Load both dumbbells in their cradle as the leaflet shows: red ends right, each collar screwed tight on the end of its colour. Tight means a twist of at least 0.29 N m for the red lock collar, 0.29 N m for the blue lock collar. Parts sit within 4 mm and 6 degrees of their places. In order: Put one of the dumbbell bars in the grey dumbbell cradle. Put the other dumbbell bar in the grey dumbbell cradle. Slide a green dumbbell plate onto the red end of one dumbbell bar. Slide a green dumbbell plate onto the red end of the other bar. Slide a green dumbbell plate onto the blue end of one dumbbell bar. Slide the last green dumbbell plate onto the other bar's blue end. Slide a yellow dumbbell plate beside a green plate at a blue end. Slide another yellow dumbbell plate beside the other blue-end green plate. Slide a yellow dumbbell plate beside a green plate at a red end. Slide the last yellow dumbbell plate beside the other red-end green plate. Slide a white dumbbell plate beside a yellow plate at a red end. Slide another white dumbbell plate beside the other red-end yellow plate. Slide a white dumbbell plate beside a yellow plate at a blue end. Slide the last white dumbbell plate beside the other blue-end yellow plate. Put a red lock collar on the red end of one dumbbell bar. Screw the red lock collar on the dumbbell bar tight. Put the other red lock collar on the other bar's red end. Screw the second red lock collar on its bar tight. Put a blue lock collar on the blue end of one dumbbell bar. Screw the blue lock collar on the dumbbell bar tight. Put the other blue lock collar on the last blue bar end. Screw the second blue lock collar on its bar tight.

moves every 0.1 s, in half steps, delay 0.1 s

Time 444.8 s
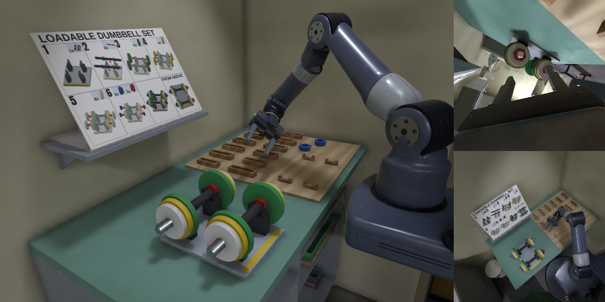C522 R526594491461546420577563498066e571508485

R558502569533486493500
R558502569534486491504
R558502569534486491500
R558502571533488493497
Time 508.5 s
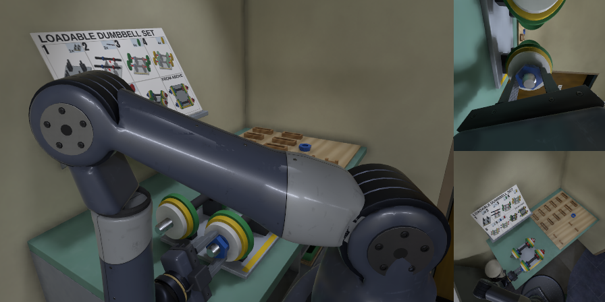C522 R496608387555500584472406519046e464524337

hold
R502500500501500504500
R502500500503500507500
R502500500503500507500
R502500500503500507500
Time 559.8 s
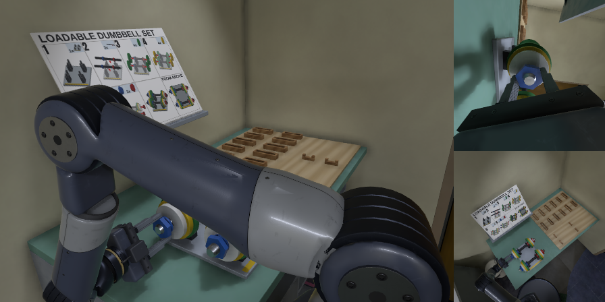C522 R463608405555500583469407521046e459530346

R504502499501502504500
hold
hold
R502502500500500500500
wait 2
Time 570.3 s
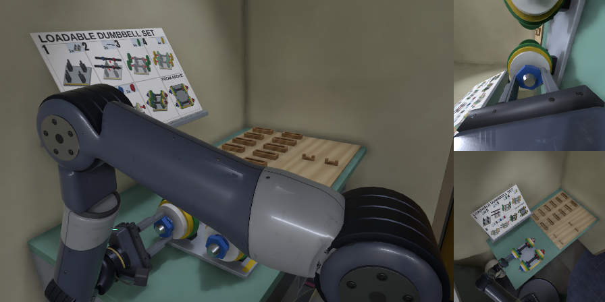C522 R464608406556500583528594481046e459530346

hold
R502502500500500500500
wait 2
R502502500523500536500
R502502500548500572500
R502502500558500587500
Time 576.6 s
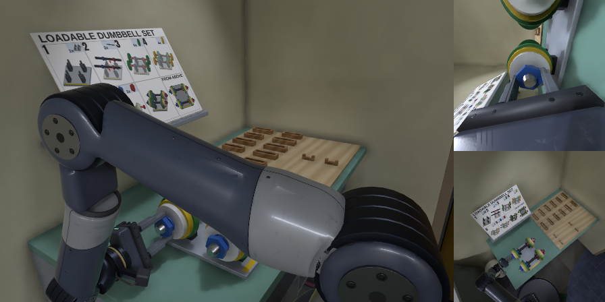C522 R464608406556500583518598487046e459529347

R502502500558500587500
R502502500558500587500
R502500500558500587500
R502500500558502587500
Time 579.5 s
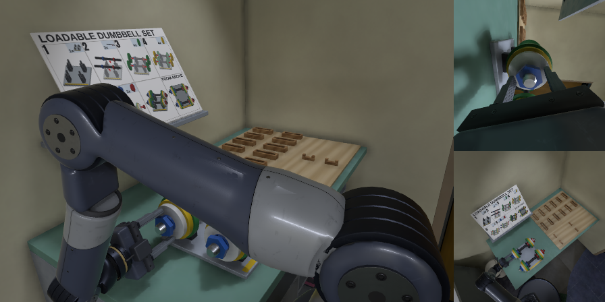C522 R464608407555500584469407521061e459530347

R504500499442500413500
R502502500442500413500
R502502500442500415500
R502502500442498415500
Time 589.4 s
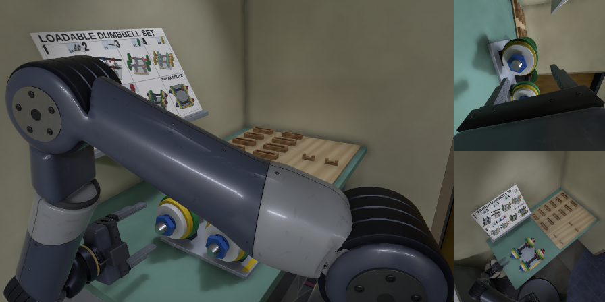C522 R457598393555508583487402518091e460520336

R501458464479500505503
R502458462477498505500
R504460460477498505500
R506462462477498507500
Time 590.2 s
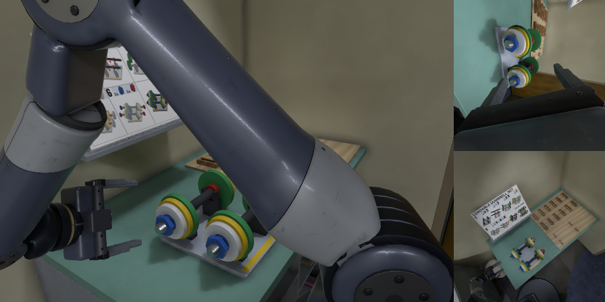C522 R458580377552537577493412547100e477493325

R503498490494500501500
hold
R502508500
hold
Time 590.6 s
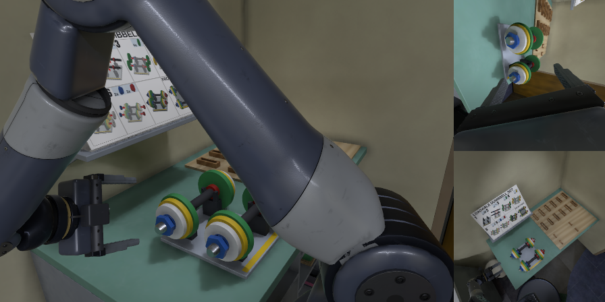C522 R458578375551541576494414550100e480489324

hold
hold
R502510500
R502514500
R502516500
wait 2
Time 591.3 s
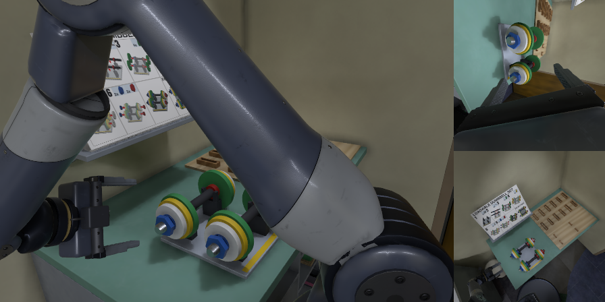C522 R458579375551540576494414550100e479490324

hold
hold
hold
hold
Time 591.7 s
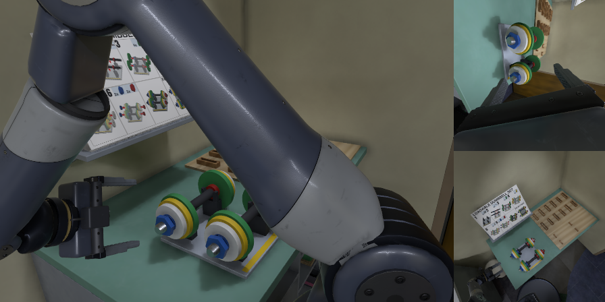C522 R458579375551540576494414550100e479490324

hold
hold
hold
hold
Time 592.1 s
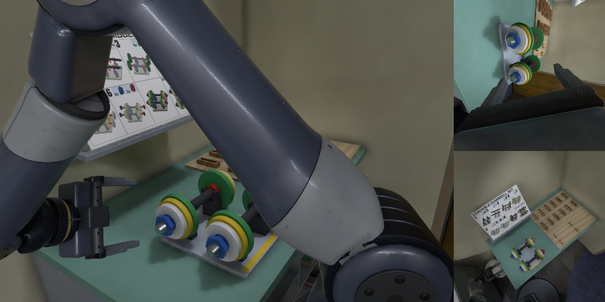C522 R458579375551540576494414550100e479490324

done
